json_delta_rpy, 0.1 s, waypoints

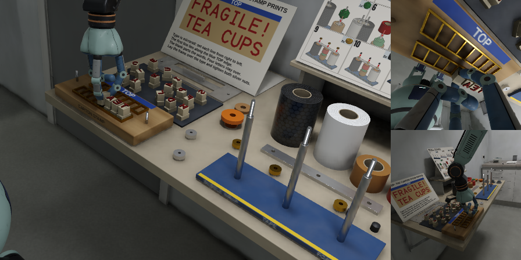R 337 26 65, -14 -17 -98, 14 -98 15, 26, tips 0 28 102, 16 8 147, -15 7 147. Base. Camera -232 -695 589, 66 50 -56, 66 -74 11

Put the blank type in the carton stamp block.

{"arm": {"position": {"x": 1.4, "y": 1.7, "z": -0.1}, "rotation": {"roll": -0.4, "pitch": 0.0, "yaw": -0.7}, "grip": 0.08, "thumb": {"thumb_x": 0.0, "thumb_y": -0.1, "thumb_z": 0.1}, "index": {"index_x": -10.8, "index_y": -0.9, "index_z": -4.0}, "middle": {"middle_x": 10.5, "middle_y": -1.6, "middle_z": -4.4}}, "base": {"forward": -0.7, "left": 0.3, "turn_left": 0.0}}
